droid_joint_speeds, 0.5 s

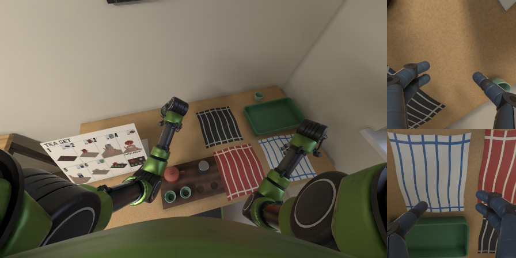R joints 35 0 120 -23 -86 -148, 392 -492 943, 0 0 -100, -31 95 0, 77, tips 0 -48 145, 12 47 147, -12 47 147. L joints -18 11 97 -38 -94 -115, 543 136 893, -1 0 -100, 58 81 -1, 69, tips 0 43 145, 12 -43 147, -12 -42 147. Torso joints 667. Base. Camera 99 0 1655, 48 1 -88, 2 -100 0

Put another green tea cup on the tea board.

[0.00, 0.00, 0.00, 0.00, 0.00, 0.00, 0.39, 0.000, 0.000, 0.000, 0.000, 0.000, 0.000, 0.000, 0.000, 0.000, 0.26, 0.52, -0.86, -0.02, 0.27, 0.22, 0.42, 0.000, 0.002, 0.000, 0.000, -0.005, 0.000, 0.000, -0.003, 0.000, 0.000, 0.000, 0.000, 0.000]
